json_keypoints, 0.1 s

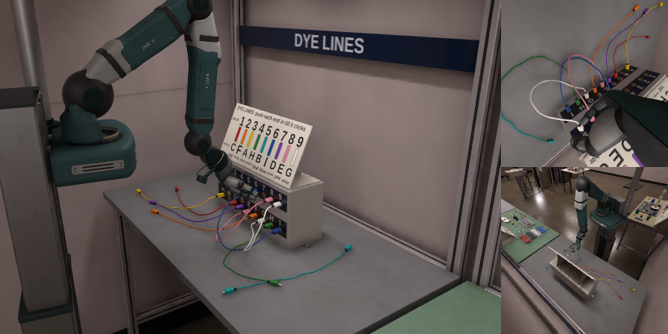R 481 25 199, 74 -47 -48, 10 79 -61, 13, tips 15 27 124, 15 67 125, 6 44 74. Base. Camera 27 -1151 737, 34 88 -34, 93 -36 -1
{"arm": {"points": [392.9, 82.0, 257.0, 479.5, 12.2, 209.1, 483.0, 38.5, 188.8], "thumb": [15.1, 26.9, 124.0], "index": [15.2, 67.0, 125.1], "middle": [6.2, 43.5, 73.6]}, "base": [0.0, 0.0, 0.000]}

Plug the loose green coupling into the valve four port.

{"arm": {"points": [396.8, 51.9, 243.3, 469.7, -29.8, 191.5, 480.6, -2.7, 175.0], "thumb": [14.9, 26.7, 124.0], "index": [15.1, 66.9, 125.0], "middle": [6.3, 43.7, 73.3]}, "base": [0.3, 0.0, 0.000]}
